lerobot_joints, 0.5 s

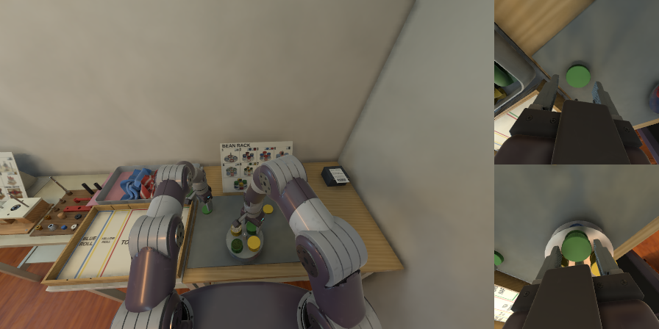R joints -24 35 31 92 0 22 62, 413 -35 105, 0 0 -100, -62 -79 0, 64. L joints 2 64 12 65 0 38 -46, 564 208 63, 0 0 -100, -69 -73 0, 67. Torso joints 803. Base. Camera 27 -1 864, 72 -2 -69, -3 -100 0
{"right_j1.pos": -23.6, "right_j2.pos": 35.2, "right_j3.pos": 31.2, "right_j4.pos": 92.0, "right_j5.pos": 0.0, "right_j6.pos": 21.5, "right_j7.pos": 61.8, "right_grip.pos": 68, "left_j1.pos": 2.2, "left_j2.pos": 64.4, "left_j3.pos": 12.1, "left_j4.pos": 65.1, "left_j5.pos": 0.1, "left_j6.pos": 38.1, "left_j7.pos": -45.7, "left_grip.pos": 71, "t1.pos": 803.4, "forward.pos": 0.0, "left.pos": 0.0, "turn_left.pos": 0.0}

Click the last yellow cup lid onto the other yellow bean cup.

{"right_j1.pos": -17.4, "right_j2.pos": 36.6, "right_j3.pos": 27.3, "right_j4.pos": 87.4, "right_j5.pos": 0.0, "right_j6.pos": 28.7, "right_j7.pos": 32.9, "right_grip.pos": 71, "left_j1.pos": 2.2, "left_j2.pos": 64.5, "left_j3.pos": 12.0, "left_j4.pos": 65.0, "left_j5.pos": 0.1, "left_j6.pos": 38.2, "left_j7.pos": -45.7, "left_grip.pos": 71, "t1.pos": 803.3, "forward.pos": 0.2, "left.pos": -0.1, "turn_left.pos": 0.0}
